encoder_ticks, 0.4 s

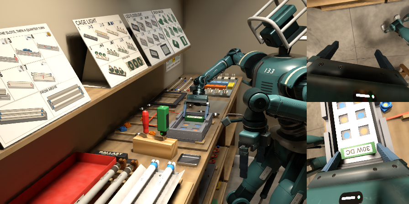R joints 70 99 -94 127 -73 39 -49, 337 -305 57, 31 53 -79, 87 -49 1, 107. L joints 71 81 -56 89 -94 106 -42, 405 517 182, -1 0 -100, -75 -66 0, 110. Torso joints 405. Base. Camera 854 1396 675, -16 -94 -29, -98 18 -2
2847,3179,983,3496,1217,2497,1494,107,2860,2964,1415,3060,984,3257,1575,110,405,0,0,2048

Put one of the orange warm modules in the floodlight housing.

2851,3186,992,3503,1222,2508,1497,107,2860,2964,1415,3060,984,3257,1575,110,405,0,0,2048
